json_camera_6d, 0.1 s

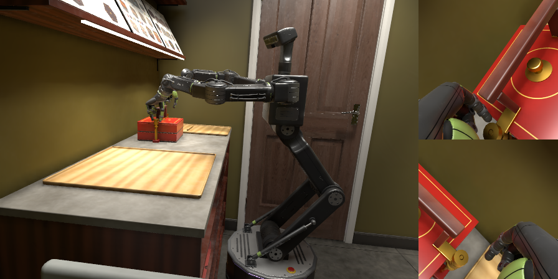R -247 -209 1660, -4 98 21, -99 -2 -11, 22, tips 15 21 124, 16 73 125, 6 43 74, -10 40 66, -21 39 59. L -280 -110 1401, -4 98 22, 87 14 -48, 21, tips 16 -22 124, 15 -72 125, 7 -44 68, -10 -40 60, -22 -39 55. Base. Camera 1196, 4 -98 -22
{"right": {"position": [-0.247, -0.209, 1.660], "rotation": [0.104, 0.218, -0.970, -0.994, -0.016, -0.111], "gripper": 0.022, "thumb": [0.015, 0.021, 0.124], "index": [0.016, 0.073, 0.125], "middle": [0.006, 0.043, 0.074], "ring": [-0.010, 0.040, 0.066], "little": [-0.021, 0.039, 0.059]}, "left": {"position": [-0.280, -0.110, 1.401], "rotation": [0.496, -0.168, 0.852, 0.867, 0.141, -0.477], "gripper": 0.021, "thumb": [0.016, -0.022, 0.124], "index": [0.015, -0.072, 0.125], "middle": [0.007, -0.044, 0.068], "ring": [-0.010, -0.040, 0.060], "little": [-0.022, -0.039, 0.055]}, "base": [0.000, 0.000, 0.000]}

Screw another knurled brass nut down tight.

{"right": {"position": [-0.247, -0.210, 1.661], "rotation": [0.104, 0.218, -0.970, -0.994, -0.016, -0.111], "gripper": 0.022, "thumb": [0.015, 0.021, 0.124], "index": [0.016, 0.073, 0.125], "middle": [0.006, 0.043, 0.075], "ring": [-0.010, 0.041, 0.065], "little": [-0.021, 0.039, 0.059]}, "left": {"position": [-0.279, -0.111, 1.401], "rotation": [0.481, -0.170, 0.860, 0.876, 0.137, -0.463], "gripper": 0.022, "thumb": [0.015, -0.021, 0.125], "index": [0.015, -0.072, 0.125], "middle": [0.006, -0.044, 0.074], "ring": [-0.010, -0.040, 0.063], "little": [-0.022, -0.039, 0.057]}, "base": [0.000, 0.000, 0.000]}
